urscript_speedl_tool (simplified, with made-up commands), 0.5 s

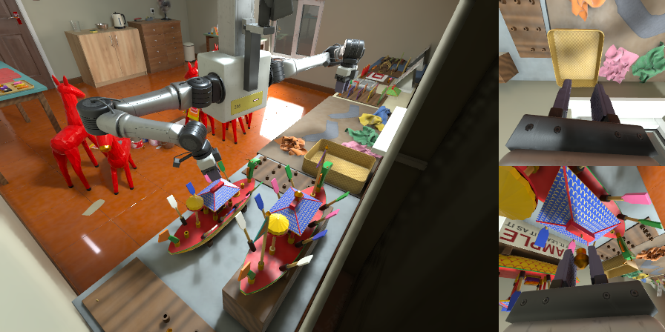R -100 550 648, 33 94 8, -25 0 97, 23. L 451 382 1101, 0 100 1, 72 0 70, 34. Base. Camera 1552, 3 62 79, 100 -4 0

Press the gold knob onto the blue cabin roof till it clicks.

right: speedl(in_tool([0.007, 0.003, 0.044, 0.05, 0.01, 0.15]), a=5)
right: rq_move(252)
left: speedl(in_tool([0.000, 0.000, 0.000, 0.00, 0.00, 0.00]), a=5)
left: rq_move(162)
set_base([0.000, 0.000, 0.000])
